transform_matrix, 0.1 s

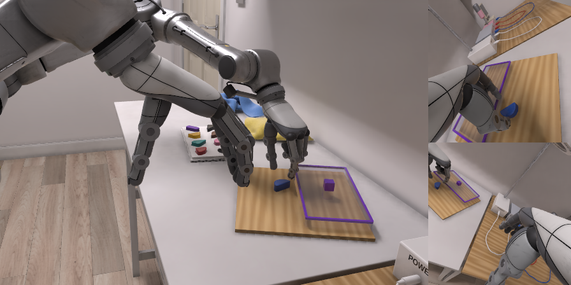R 503 -329 1022, 0 0 -100, 100 0 0, 104, tips 9 -10 133, 25 112 135, 7 113 135, -11 113 131. L 737 12 857, 2 -3 -100, -46 89 -3, 24, tips 14 -23 135, 16 -79 136, 6 -47 80, -11 -43 71. Base. Camera 469 -774 1235, 14 92 -37, 99 -14 2
right matrix: -0.005 1.000 -0.002 0.503 1.000 0.005 0.004 -0.329 0.004 -0.002 -1.000 1.022; gripper: 0.104; thumb: 0.009 -0.010 0.133; index: 0.025 0.112 0.135; middle: 0.007 0.113 0.135; ring: -0.011 0.113 0.131
left matrix: -0.889 -0.458 0.016 0.737 -0.458 0.888 -0.031 0.012 0.000 -0.035 -0.999 0.857; gripper: 0.024; thumb: 0.014 -0.023 0.135; index: 0.016 -0.079 0.136; middle: 0.006 -0.047 0.080; ring: -0.011 -0.043 0.071
base: 0.000 0.000 0.000

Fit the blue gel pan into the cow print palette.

left matrix: -0.889 -0.458 0.016 0.738 -0.458 0.888 -0.031 0.011 0.000 -0.034 -0.999 0.849; gripper: 0.016; thumb: 0.015 -0.031 0.134; index: 0.017 -0.072 0.135; middle: 0.007 -0.047 0.079
